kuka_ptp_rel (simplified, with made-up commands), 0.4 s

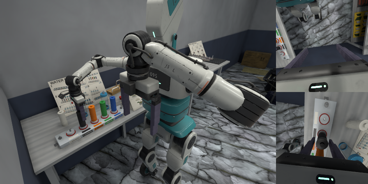R joints 85 68 -91 102 -93 85 35, 441 -367 919, -1 0 -100, -1 -100 0, 62. L joints 110 37 -74 99 112 -115 69, 406 170 1186, 0 0 -100, 0 100 0, 128. Torso joints 393. Base. Camera 669 468 1516, -58 -66 -48, -74 67 -2

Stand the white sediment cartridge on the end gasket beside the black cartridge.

R: PTP_REL {A1 1.87, A2 0.28, A3 1.25, A4 0.61, A5 1.31, A6 2.76, A7 0.21}
